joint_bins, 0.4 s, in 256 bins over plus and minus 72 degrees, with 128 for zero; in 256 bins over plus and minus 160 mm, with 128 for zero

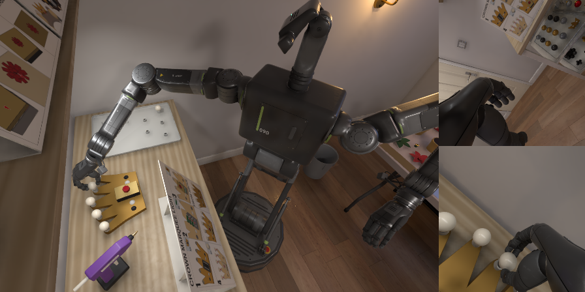R joints 74 73 -102 76 57 -36 58, 483 -583 67, 0 0 -100, 85 -52 0, 27, tips 14 24 124, 23 66 126, 6 66 125, -10 43 56, -22 42 51. L joints 38 139 -113 139 57 27 -30, 113 434 162, 36 27 -89, -77 63 -11, 60, tips 15 -9 124, 21 -84 125, 4 -84 125, -12 -85 122, -27 -84 111. Torso joints 372. Base. Camera 632 90 896, -58 -31 -75, -53 85 5

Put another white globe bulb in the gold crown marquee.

120 112 145 121 115 76 191 32 128 127 128 128 128 128 128 128 128 128 128 128 128 128 128 128 128 128 128 128 128 128 159 128 128 128 128 128 128 128 128 128 128 128 128 128 128 128 129 128 128 128
